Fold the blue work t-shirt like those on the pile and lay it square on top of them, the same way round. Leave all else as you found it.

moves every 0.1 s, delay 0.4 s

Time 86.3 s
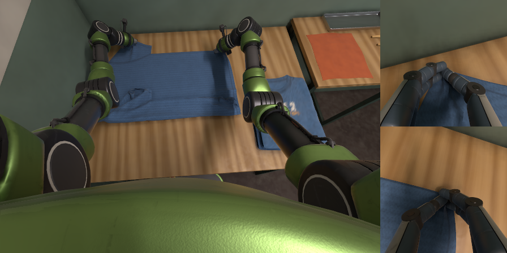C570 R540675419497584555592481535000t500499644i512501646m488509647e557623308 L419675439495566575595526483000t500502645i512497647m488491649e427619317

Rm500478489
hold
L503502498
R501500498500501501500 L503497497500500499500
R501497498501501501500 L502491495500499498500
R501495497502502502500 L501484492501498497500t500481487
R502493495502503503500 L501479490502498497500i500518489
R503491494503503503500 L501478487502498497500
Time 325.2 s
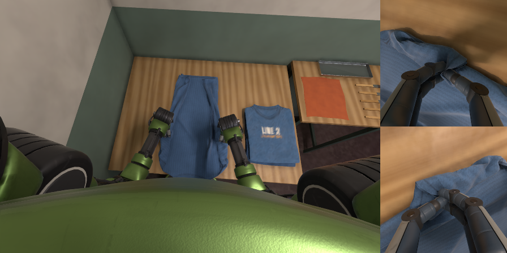C570 R545731313497596471470472409000t500500643i512500645m488499646e558651231 L467731322499596471485528595000t500508646i512496646m488496648e443651242

R500482497505505499500 L500482497505495499500
R501484497504504499500t500495502i500504501m500505501 L499484497504495500500
R501486498504504500500 L499486498504496500500
R501490498 L499491498
R500495498t500505497i500495497m500495497
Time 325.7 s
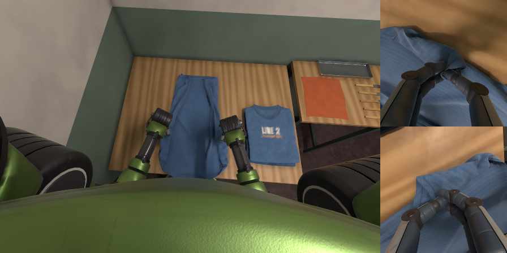C570 R546723313496598479463479410000t500500643i512500645m488499646e559650225 L467723321501598479477521595000t500508646i512496646m488496648e441651236

Rt500510495i500491496m500491496 L500498499
Rt500513493i500489494m500489494
Rt500514493i500488494m500488494
Rt500510494i500491495m500491495
Rt500509496i500492496m500492496
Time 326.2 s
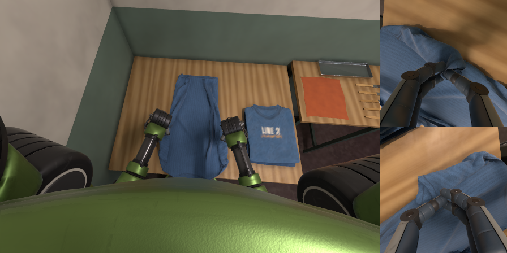C570 R546719312495598483459482410000t500499643i512502646m488502646e560650223 L467719321502598482474518595000t500507646i512496646m488496648e440650234

hold
Rt500510495i500491496m500491496
R500500500t500507497i500493497m500493497
Rt500505497i500495497m500495497
Rt500503498i500496498m500496498
Ri500495498
Rt500510494i500490495m500490495
Rt500512493i500489494m500489494
Rt500512493i500489494m500489494
Rt500514492i500487493m500487493
Rt500516491i500486493m500486493
hold
Rt500513493i500488494m500488494
Rt500510494i500490495m500490495
Rt500509496i500491496m500491496
Rt500510495
Rt500509496i500492496m500492496
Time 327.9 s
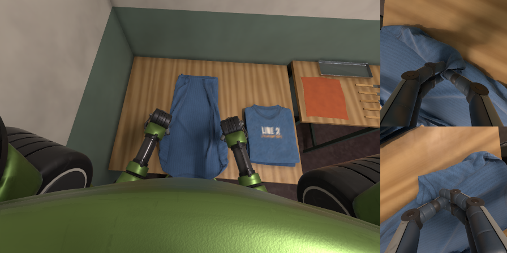C570 R546719312495598483459482410000t500499644i512503646m488502646e560650223 L467719321502598482474518595000t500507646i512496646m488496648e440650234

Rt500504498i500495498m500495498
Ri500496498m500496498
Rt500503499
Ri500496498m500496498
hold
Rt500503499i500497498m500497498
Rt500502499
hold
Rt500505497i500494497m500494497
Rt500508496i500492496m500492496
Rt500509495i500491496m500491496
Rt500509495i500490495m500490495
Rt500508496i500491496m500491496
Ri500492496m500492496
Rt500507496
Rt500506497i500493497m500493497
Rt500507496m500493496
Ri500492496m500492496
Ri500492496m500493496
Rt500508496i500491496m500491496
Rt500509495i500490495m500491495
hold
Rt500508496i500491496m500492496
Rt500509495i500491495m500491495
hold
hold
Rt500510494i500490495m500490495
Rt500511494
Ri500489495m500489495
Rt500511494
Rt500510494i500490495m500490495
Rt500508496i500492496m500492496
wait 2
R499503498502499500500t500507497i500493497m500493497
R499507497504497499500t500497500i500503499m500503499
R499511496505495499500t500482502i500514500m500514500
R499514496506493499500t500471503i500528501m500528501
R499515495506492499500t500473503
R499515495507492499500t500482501i500518501m500518501
R499515495507493499500
